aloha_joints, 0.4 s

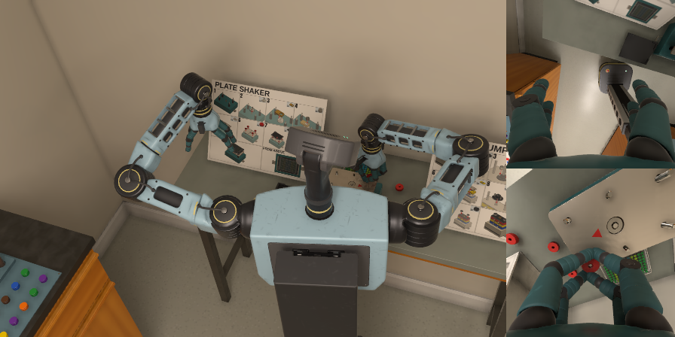R joints 88 38 -99 101 -94 80 -166, 465 -126 104, 0 0 -100, 65 76 0, 0, tips 19 -1 128, 19 7 131, -19 0 127, -19 -7 132. L joints 110 78 -80 113 -73 115 -51, 379 347 345, 0 0 -100, 0 -100 0, 112, tips 19 66 131, 19 -66 131, -19 -66 131, -19 66 131. Torso joints 783. Base. Camera -830 -96 1638, 64 17 -75, 12 -98 -12
[1.913, 1.357, -1.389, 1.975, -1.281, 2.009, -0.881, 1.00, 0.019, 0.066, 0.131, 0.019, -0.066, 0.131, -0.019, -0.066, 0.131, -0.019, 0.066, 0.131, 1.527, 0.658, -1.732, 1.760, -1.644, 1.391, -2.899, 0.00, 0.019, -0.001, 0.128, 0.019, 0.007, 0.131, -0.019, 0.000, 0.127, -0.019, -0.007, 0.132, 0.783, 0.000, 0.000, 0.000]

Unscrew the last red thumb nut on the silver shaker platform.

[1.919, 1.352, -1.385, 1.968, -1.276, 2.018, -0.880, 1.00, 0.019, 0.066, 0.131, 0.019, -0.066, 0.131, -0.019, -0.066, 0.131, -0.019, 0.066, 0.131, 1.548, 0.657, -1.744, 1.763, -1.628, 1.390, -2.727, 0.05, 0.019, -0.013, 0.131, 0.019, 0.012, 0.131, -0.019, 0.013, 0.131, -0.019, -0.012, 0.131, 0.779, 0.000, 0.000, 0.000]
